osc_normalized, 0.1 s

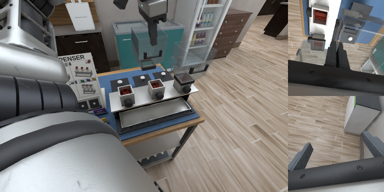R 414 -356 462, 77 -36 -53, -18 -92 36, 110. L 409 322 368, 22 2 -98, 46 88 12, 3. Base. Head 45 46. Camera 97 57 511, 49 49 -72, 71 -71 0

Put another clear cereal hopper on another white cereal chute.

[0.000, 0.000, 0.000, 0.000, 0.000, 0.000, -1.00, -0.055, -0.119, 0.011, -0.028, 0.019, -0.005, 1.00, 0.000, 0.000, 0.000, 0.000, 0.000]
